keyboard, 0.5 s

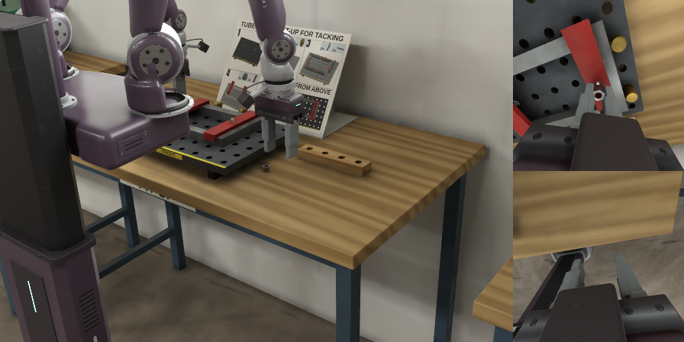R 20 571 1277, -1 100 0, 77 1 -64, 48. L -254 627 1800, 0 100 1, -34 -1 94, 16. Base. Camera 1603, -2 44 90, 100 5 0

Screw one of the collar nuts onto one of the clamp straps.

L> d1 f4 s1 x16
